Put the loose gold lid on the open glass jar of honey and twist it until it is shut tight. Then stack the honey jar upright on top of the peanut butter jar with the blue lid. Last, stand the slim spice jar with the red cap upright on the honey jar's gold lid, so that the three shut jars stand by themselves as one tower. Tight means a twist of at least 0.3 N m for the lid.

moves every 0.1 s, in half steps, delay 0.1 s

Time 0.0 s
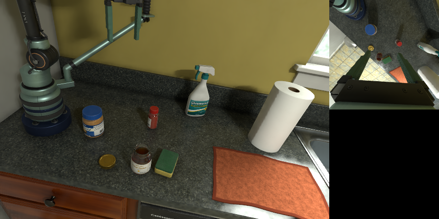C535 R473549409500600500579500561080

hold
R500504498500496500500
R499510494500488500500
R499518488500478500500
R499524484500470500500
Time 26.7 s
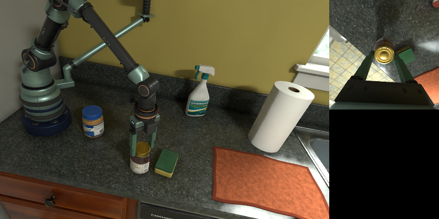C535 R496624364500600500585500553058

R500518500500540500500
R500518500500542500500
R500518500500542500500
R500516500500542500500
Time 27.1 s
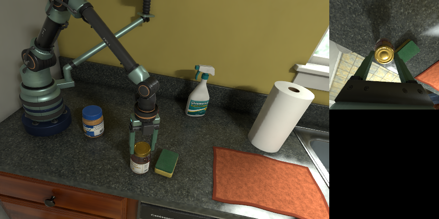C535 R496624363500600500596500526058

R500516500500540500500
R500516500500540500500
R500516500500540498500
R500516500500542498500
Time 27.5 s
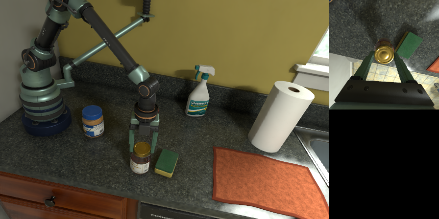C535 R496624363500600500600500497058

R500516500500540500500
R500516500500540500500
R500516500500540500500
R500516500500542500500
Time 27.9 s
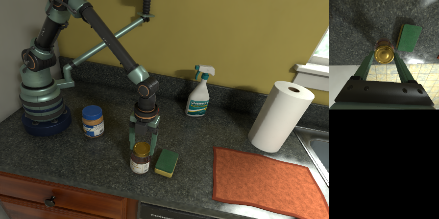C535 R496624363500600500595500469058

R500516500500542500500
R500518500500542500500
R500518500500540500500
R500518498500540500500
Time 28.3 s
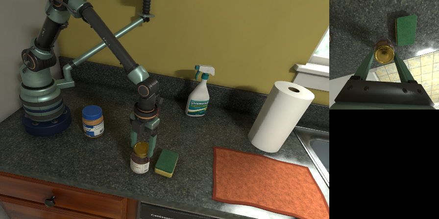C535 R495625363500600500581500442058

R500518498500540500500
R498518498500542500500
R496518500500542502500
R494518501500542502500
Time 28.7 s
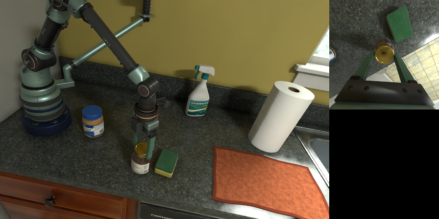C535 R496625363501600499561499421058

R494518503500542502500
R494518503500542502500
R494518503500542502500
R494518501500542502500
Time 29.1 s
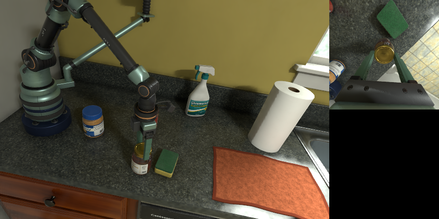C535 R495625363500600500535499406058

R494518503500542502500
R494518503500542502500
R496518502500542502500
R496518502500542502500
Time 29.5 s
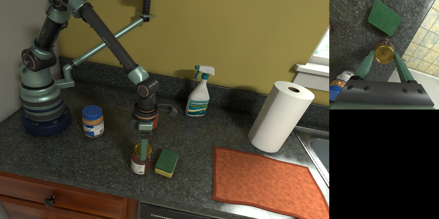C535 R495625364500600500507500400058

R494518503500542502500
R494518503500540502500
R494518503500526502500
hold
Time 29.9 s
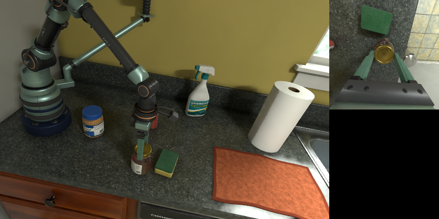C535 R495625364501600500479500402058

hold
R496512502
R498508500
R498504500
R500500500500500502514
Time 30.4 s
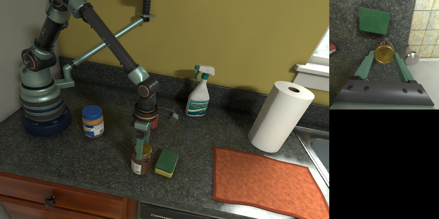C535 R495625364500600500477500403058

R500500500500500502513
hold
hold
R500500500500498500500
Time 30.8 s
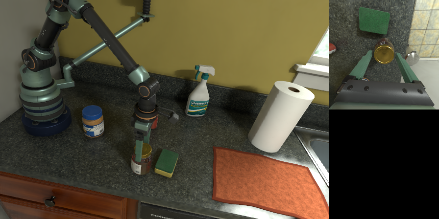C535 R495625364500600500477500403071

R500502500500488500500
R502502500500474500500
R502502500500464500500
R500502500500456500500
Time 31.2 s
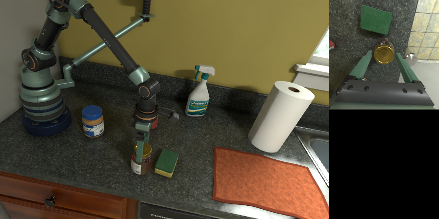C535 R496625364500600500490500401071

R500500500500438500500
R500500500500422500500
R500500500500414500500
R500500500500414500500
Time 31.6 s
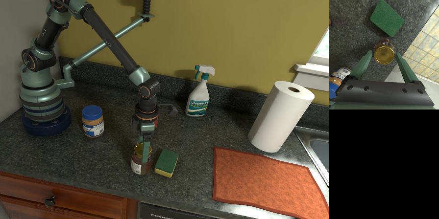C535 R496625363500600500538500408071

R500500500500414500500
R500500500500412500500
R500500500500412500500
R500500500500412500500
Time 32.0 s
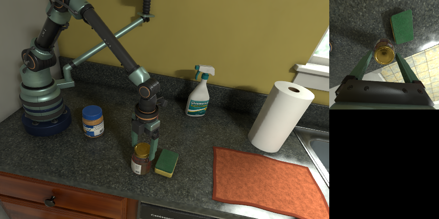C535 R496625363500600500586500449071

R500500500500412500500
R500500500500414500500
R500500500500412500500
R500500500500414500500
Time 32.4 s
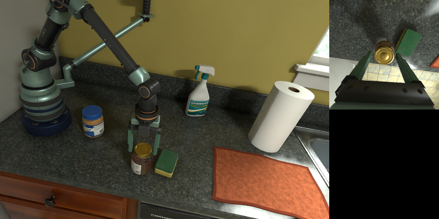C535 R497625363500600500599500512071

R500500500500430500500
R500500500500450500500
R500500500500474500500
hold
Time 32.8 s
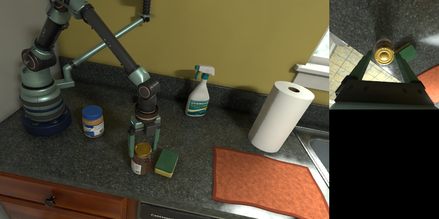C535 R497625363500600500584500555071

hold
R500500500500500500460
R500500500500500500460
R500500500500500500460
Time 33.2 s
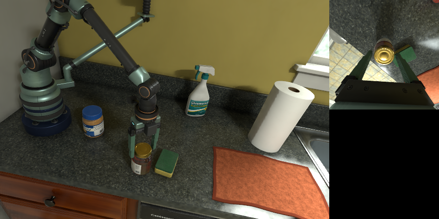C535 R497625363500600500583500556059

R500500500500500500460
R500500500500500500490
R500500500500500500490
R500500500500500500490
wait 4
R498506500500500502500
R496512502
R494518503500500502500
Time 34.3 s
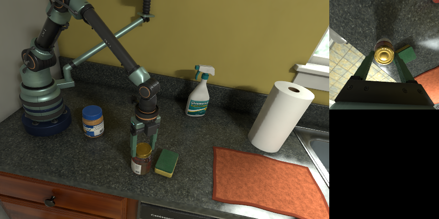C535 R497625363500600500583500556058

R492522503502500504500
R490528505
R488532505
R486536505503500506500
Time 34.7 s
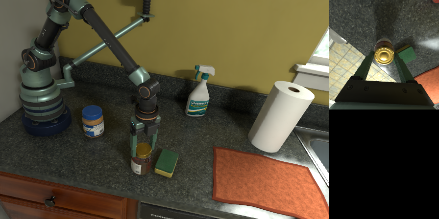C535 R497625363500600500583500556058

R485540507503502506500
R485540507503512506500
R500500500500500500500
hold
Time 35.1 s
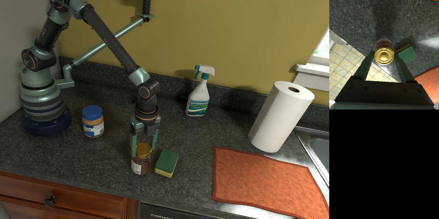C535 R497625363500600500584500555058

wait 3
R498504502
R496510502500500502500
R494516503
R492520505502500504500
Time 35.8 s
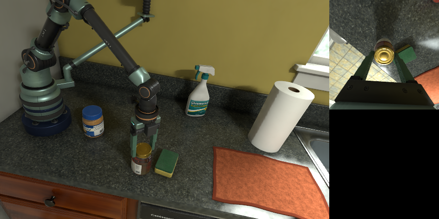C535 R497625363500600500583500556058

R490524505
R490526505502502504500
R490526505502508504500
R490526505502518504500
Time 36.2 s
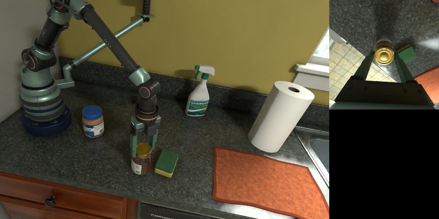C535 R497625363500600500584500555058

R490526505502524504500
R490526505502524504500
R490526505502524504500
R490526505502524504500
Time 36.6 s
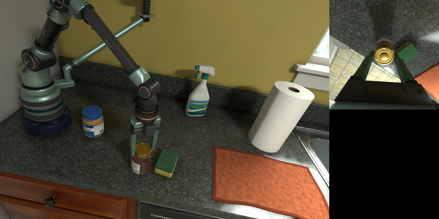C535 R497625363500600500591500541058

R492526503500524504500
R492526503500524504500
R492526503500524504500
R490526503500524504500
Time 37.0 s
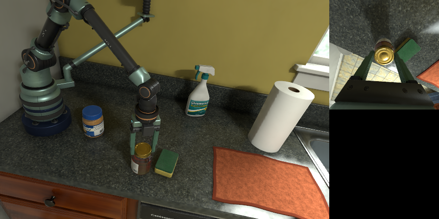C535 R497625363500600500597500526058

R490526503500524504500
R490526505500522504500
R490526505500514504500
hold
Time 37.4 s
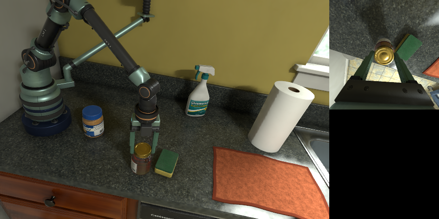C535 R497625363500600500599500513058

hold
R490528505
R490530505
R490532505
R490534505502502504500
hold
R489534507
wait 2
R488534505502508504500
R488534505502514504500
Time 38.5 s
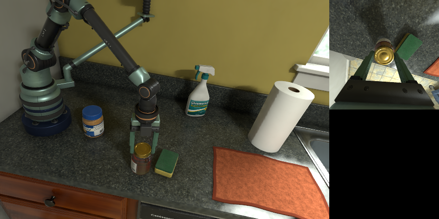C535 R497625363500600500599500512058

R490534505502516504500
R490536505502516504500
R490536505502516504500
R488536505502516504500
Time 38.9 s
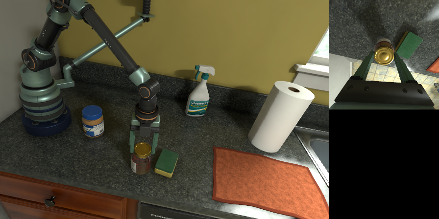C535 R497625363500600500600500503058

R488534505502516504500
R488534505502516504500
R488534505502512504500
hold
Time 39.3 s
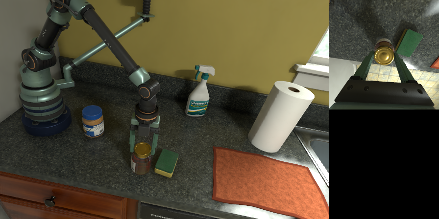C535 R496626363500600500600500493058

hold
R492526503
R496516502500504502500
R498508500500502500500
R500500498
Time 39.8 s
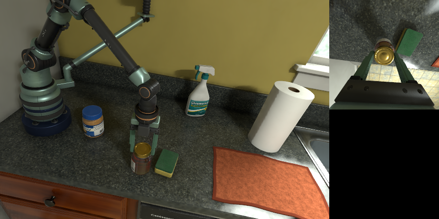C535 R496626363500600500600500492058

R502494498
R502486498
R502474500500500498500
R502464500
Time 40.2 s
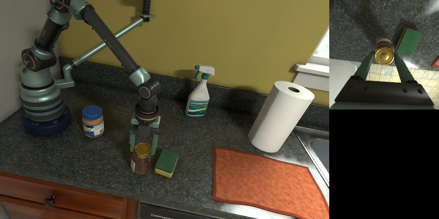C535 R496624363499600500600501492058

R506456501
R514456503
R525464506
R533476509
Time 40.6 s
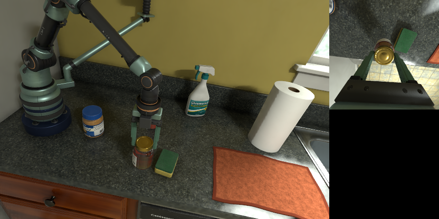C535 R499616363500600500600500492058

R539484510
R541490508
R543492508
R543494506
